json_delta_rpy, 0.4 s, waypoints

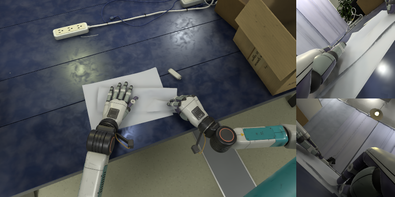R 560 -23 767, 73 29 -61, 57 22 79, 0, tips 14 42 123, 24 51 120, 5 50 124, -8 28 64, -17 31 56. L 619 145 718, 35 -24 -91, -75 52 -42, 26, tips 56 -104 75, 27 -140 92, 5 -150 97, -18 -141 92, -40 -121 80. Camera 208 242 1596, 43 -20 -88, -37 -93 4

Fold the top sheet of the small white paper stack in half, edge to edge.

{"right": {"position": {"x": -0.5, "y": 0.3, "z": -0.2}, "rotation": {"roll": -0.1, "pitch": 0.0, "yaw": 0.8}, "thumb": {"thumb_x": 2.1, "thumb_y": 14.9, "thumb_z": -6.3}, "index": {"index_x": -1.5, "index_y": -4.1, "index_z": -1.5}, "middle": {"middle_x": 0.2, "middle_y": -8.7, "middle_z": -4.4}, "ring": {"ring_x": -0.2, "ring_y": 0.1, "ring_z": -1.5}, "little": {"little_x": 0.8, "little_y": -0.3, "little_z": 1.1}}, "left": {"position": {"x": -3.3, "y": -9.2, "z": -22.8}, "rotation": {"roll": 0.0, "pitch": 0.0, "yaw": -0.1}, "thumb": {"thumb_x": -0.6, "thumb_y": -0.3, "thumb_z": -0.1}, "index": {"index_x": -0.1, "index_y": 0.7, "index_z": 0.0}, "middle": {"middle_x": -0.1, "middle_y": 0.5, "middle_z": 0.5}, "ring": {"ring_x": 0.0, "ring_y": 0.0, "ring_z": 0.9}, "little": {"little_x": 0.1, "little_y": 0.1, "little_z": 0.0}}}
